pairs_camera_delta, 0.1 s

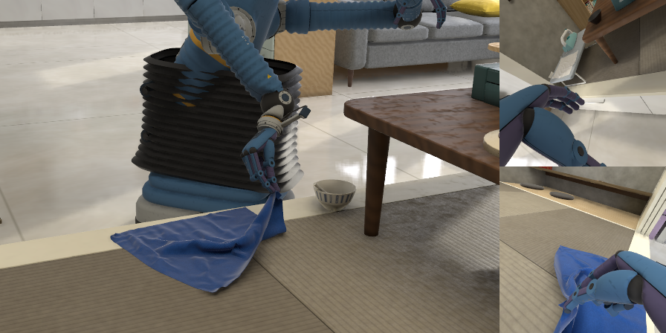R 52 51 1801, 25 96 -15, -80 12 -59, 0, tips 16 28 144, 16 42 143, 7 35 74, -9 36 58. L 543 -466 2427, -3 95 32, -94 -13 30, 116, tips 15 27 139, 23 -111 142, 6 -111 142, -10 -112 137. Camera 749, 2 -95 -32

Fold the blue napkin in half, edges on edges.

R: position x=-6 y=-2 z=+14 rotation rx=-2.3 ry=-0.3 rz=-0.8 thumb thumb_x=-1 thumb_y=+9 thumb_z=+0 index index_x=+1 index_y=-10 index_z=-5 middle middle_x=+1 middle_y=+0 middle_z=-3 ring ring_x=+0 ring_y=+0 ring_z=+0 | L: position x=+0 y=+0 z=+0
